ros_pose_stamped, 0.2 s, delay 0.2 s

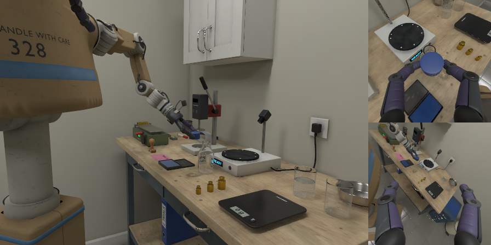R 277 -14 525, 21 87 -45, 93 -4 36, 126, tips 0 -74 146, 0 74 147. L 280 576 165, 77 0 -64, 0 -100 0, 39, tips 0 33 146, 0 -23 146. Camera 558 -469 380, -29 94 -15, 95 30 1
right_pose: {position: {x: 0.2773, y: -0.0144, z: 0.5254}, orientation: {x: -0.548, y: -0.653, z: -0.468, w: 0.232}}
right_gripper: {position: 0.1261}
right_thumb: {thumb_x: 0.0000, thumb_y: -0.0744, thumb_z: 0.1461}
right_index: {index_x: 0.0000, index_y: 0.0736, index_z: 0.1467}
left_pose: {position: {x: 0.2799, y: 0.5760, z: 0.1649}, orientation: {x: -0.907, y: -0.001, z: -0.422, w: 0.000}}
left_gripper: {position: 0.0388}
left_thumb: {thumb_x: 0.0000, thumb_y: 0.0326, thumb_z: 0.1457}
left_index: {index_x: 0.0000, index_y: -0.0228, index_z: 0.1460}

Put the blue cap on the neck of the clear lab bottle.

right_pose: {position: {x: 0.2771, y: -0.0146, z: 0.5255}, orientation: {x: -0.548, y: -0.653, z: -0.469, w: 0.231}}
left_pose: {position: {x: 0.2852, y: 0.5760, z: 0.1663}, orientation: {x: -0.905, y: 0.023, z: -0.425, w: -0.009}}
left_gripper: {position: 0.0239}
left_thumb: {thumb_x: 0.0000, thumb_y: 0.0033, thumb_z: 0.1360}
left_index: {index_x: 0.0000, index_y: 0.0169, index_z: 0.1249}
